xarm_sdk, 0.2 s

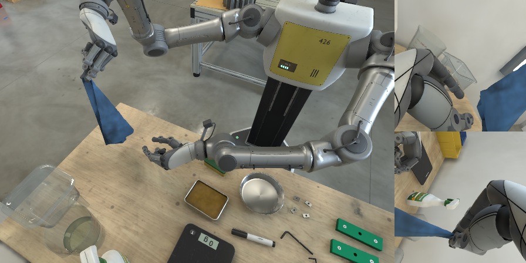R 675 -488 399, 76 -21 -62, 26 97 0, 0, tips 17 43 135, 18 54 135, 7 48 68, -11 47 60. L 666 -349 169, -12 -97 -21, -99 13 -5, 14, tips 15 -29 134, 16 -72 135, 7 -47 80, -11 -43 71. Camera 948 -49 759, -54 -26 -80, -44 90 1
right.set_servo_cartesian([674.7, -488.1, 399.4, -179.6, 51.8, 165.3])
right.set_gripper_position(0)
right.move_thumb(17.1, 42.7, 135.5)
right.move_index(18.2, 54.2, 135.3)
right.move_middle(7.2, 48.3, 67.5)
right.move_ring(-10.8, 46.7, 60.5)
left.set_servo_cartesian([665.7, -348.7, 169.3, -167.1, -77.5, -110.4])
left.set_gripper_position(116)
left.move_thumb(15.1, -29.2, 133.8)
left.move_index(16.0, -71.9, 134.9)
left.move_middle(7.0, -47.4, 80.2)
left.move_ring(-10.7, -43.3, 71.2)

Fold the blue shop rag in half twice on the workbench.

right.set_gripper_position(1)
right.move_thumb(22.1, 80.7, 116.9)
right.move_index(25.2, 20.3, 116.2)
right.move_middle(7.2, 48.3, 67.9)
right.move_ring(-10.8, 46.0, 60.8)
left.set_servo_cartesian([665.7, -348.7, 169.3, -167.1, -77.6, -110.4])
left.move_thumb(14.7, -29.1, 133.8)
left.move_index(15.7, -72.3, 134.9)
left.move_middle(6.9, -47.2, 79.8)
left.move_ring(-10.7, -43.3, 71.3)
